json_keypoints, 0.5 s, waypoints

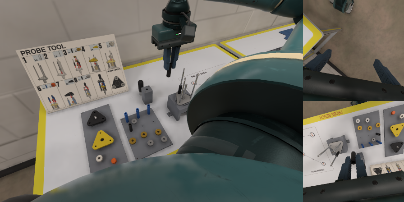R 317 -367 1108, 0 1 -100, 33 94 1, 13. L 278 360 983, 0 -1 -100, -29 96 -1, 110. Base. Head -45 49. Camera 85 -56 1369, 47 -46 -75, -70 -71 0
{"right": {"points": [316.0, -368.6, 1227.9, 311.0, -383.0, 1107.8, 322.0, -351.9, 1108.1]}, "left": {"points": [277.7, 361.1, 1102.5, 258.9, 422.5, 982.1, 296.6, 298.1, 983.0]}, "base": [0.0, 0.0, 0.000], "head": [-0.781, 0.848]}

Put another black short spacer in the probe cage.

{"right": {"points": [267.2, -487.4, 1211.0, 263.9, -496.8, 1091.0, 270.6, -478.0, 1091.0]}, "left": {"points": [277.9, 361.2, 1102.5, 259.1, 422.8, 982.1, 296.8, 298.4, 982.8]}}
